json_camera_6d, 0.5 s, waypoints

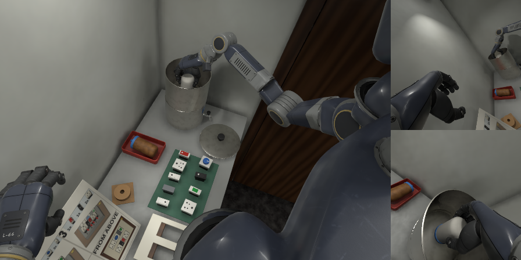R -33 -195 992, -9 58 81, -95 -29 11, 44, tips 16 17 124, 21 75 125, 3 76 125, -13 69 122, -27 88 110. L -249 123 444, -17 9 98, 10 99 -7, 43, tips 15 -18 124, 21 -76 125, 4 -76 125, -13 -77 122, -27 -79 110. Base. Camera 1638, 9 -58 -81
{"right": {"position": [-0.033, -0.195, 0.992], "rotation": [-0.299, 0.757, -0.581, -0.950, -0.293, 0.107], "gripper": 0.044, "thumb": [0.016, 0.017, 0.124], "index": [0.021, 0.075, 0.125], "middle": [0.003, 0.076, 0.125], "ring": [-0.013, 0.069, 0.122], "little": [-0.027, 0.088, 0.110]}, "left": {"position": [-0.249, 0.123, 0.444], "rotation": [0.981, -0.086, 0.175, 0.100, 0.992, -0.072], "gripper": 0.043, "thumb": [0.015, -0.018, 0.124], "index": [0.021, -0.076, 0.125], "middle": [0.004, -0.076, 0.125], "ring": [-0.013, -0.077, 0.122], "little": [-0.027, -0.079, 0.110]}, "base": [0.000, 0.000, 0.000]}

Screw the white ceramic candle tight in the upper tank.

{"right": {"position": [-0.036, -0.195, 0.993], "rotation": [-0.635, 0.595, -0.492, -0.768, -0.556, 0.318], "gripper": 0.029, "thumb": [0.018, 0.054, 0.112], "index": [0.020, 0.052, 0.119], "middle": [0.004, 0.063, 0.122], "ring": [-0.013, 0.069, 0.122], "little": [-0.027, 0.088, 0.110]}, "left": {"position": [-0.250, 0.123, 0.444], "rotation": [0.981, -0.086, 0.175, 0.100, 0.992, -0.071], "gripper": 0.043, "thumb": [0.015, -0.018, 0.124], "index": [0.021, -0.076, 0.125], "middle": [0.004, -0.076, 0.125], "ring": [-0.013, -0.077, 0.122], "little": [-0.027, -0.079, 0.110]}, "base": [0.000, 0.000, 0.000]}
